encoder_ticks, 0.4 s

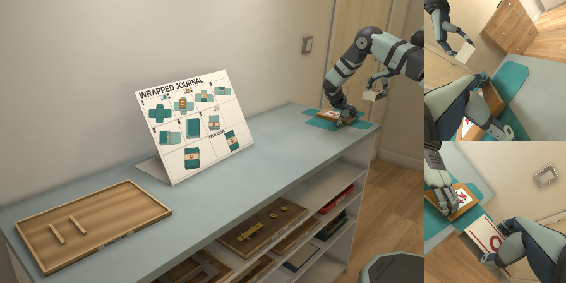R joints 151 29 29 134 39 14 -3, 452 -190 977, 0 0 -100, 100 0 0, 44, tips 12 10 104, 17 71 105, 3 62 105, -10 65 102. L joints 116 -2 9 88 -42 -20 -70, 479 -11 868, -1 -15 -99, 5 99 -15, 81, tips 13 30 90, 18 -107 93, 2 -108 93, -11 -108 90. Torso joints 713. Base. Camera -174 1372 1397, 68 -61 -40, -67 -75 0
3761,2376,2373,3573,2486,2212,2009,44,12,10,104,17,71,105,3,62,105,-10,65,102,3371,2030,2147,3053,1574,1819,1249,81,13,30,90,18,-107,93,2,-108,93,-11,-108,90,713,0,0,2048

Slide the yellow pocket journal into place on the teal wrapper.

3762,2376,2373,3573,2486,2211,2009,29,12,16,104,17,69,105,3,59,105,-10,65,102,3395,2008,2150,3121,1583,1865,1236,81,13,29,91,17,-108,92,4,-105,95,-11,-108,90,713,0,0,2048
